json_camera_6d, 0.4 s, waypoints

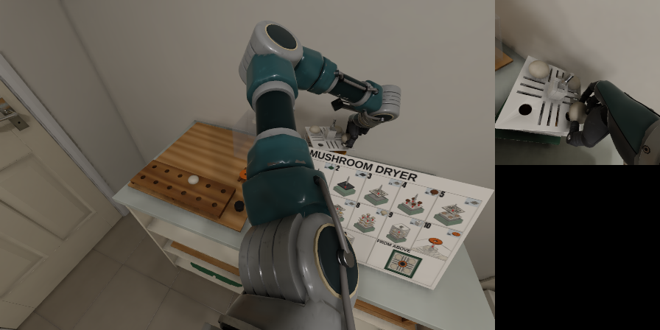R 357 -86 688, 0 71 71, 33 -67 67, 22, tips 16 21 106, 17 71 107, 6 45 66, -10 42 58, -22 41 53. Base. Head -68 45. Camera 613, 0 -71 -71
{"arm": {"position": [0.357, -0.086, 0.688], "rotation": [-0.945, -0.231, 0.230, 0.326, -0.668, 0.669], "gripper": 0.022, "thumb": [0.016, 0.021, 0.106], "index": [0.017, 0.071, 0.107], "middle": [0.006, 0.045, 0.066], "ring": [-0.010, 0.042, 0.058], "little": [-0.022, 0.041, 0.053]}, "base": [0.000, 0.000, 0.000], "head": [-1.186, 0.785]}

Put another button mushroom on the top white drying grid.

{"arm": {"position": [0.354, -0.087, 0.689], "rotation": [-0.945, -0.233, 0.228, 0.326, -0.667, 0.670], "gripper": 0.018, "thumb": [0.015, 0.023, 0.106], "index": [0.017, 0.067, 0.106], "middle": [0.006, 0.044, 0.066], "ring": [-0.010, 0.042, 0.058], "little": [-0.022, 0.041, 0.053]}, "base": [0.000, 0.000, 0.000], "head": [-1.186, 0.785]}
